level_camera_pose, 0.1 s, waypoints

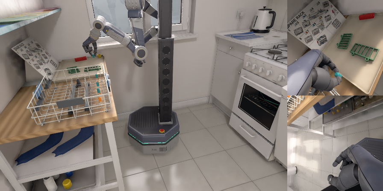R -37 500 1403, 58 22 -78, -68 67 -31, 12, tips 15 27 124, 15 66 125, 7 43 74, -10 41 66, -21 39 60. L -365 335 1184, 3 99 13, 96 1 -29, 1, tips 15 -35 124, 16 -59 126, 6 -44 67, -10 -42 60, -21 -40 55. Base. Camera 1328, -3 50 87, 100 6 0
R491625601558522422432567469012t500500500i500500500m500500500r500500500l500500500 L409584546503599513596501471001t500500500i500500500m500500500r500500500l500500500 B500500500

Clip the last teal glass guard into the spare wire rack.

R491625601559523422432566469012t500499501i499499500 L412583534504599512594500466000t501496499i500505499 B500501500
